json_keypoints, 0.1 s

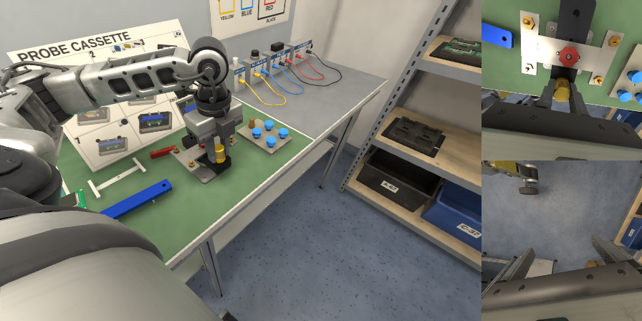R 350 -370 206, 0 0 -100, 97 24 0, 110. L 360 300 83, 0 0 -100, 98 -21 0, 27. Base. Head 36 46. Camera 105 48 425, 56 41 -72, 59 -80 0
{"right": {"points": [350.3, -370.5, 326.3, 287.3, -385.3, 206.2, 413.6, -354.6, 206.5]}, "left": {"points": [359.6, 300.2, 203.2, 382.5, 295.4, 83.2, 336.8, 305.1, 83.2]}, "base": [0.0, 0.0, 0.000], "head": [0.635, 0.801]}

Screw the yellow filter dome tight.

{"right": {"points": [350.4, -370.5, 326.3, 287.4, -385.3, 206.1, 413.7, -354.6, 206.4]}, "left": {"points": [359.6, 300.2, 202.2, 369.6, 297.4, 82.2, 349.7, 303.1, 82.2]}, "head": [0.633, 0.800]}
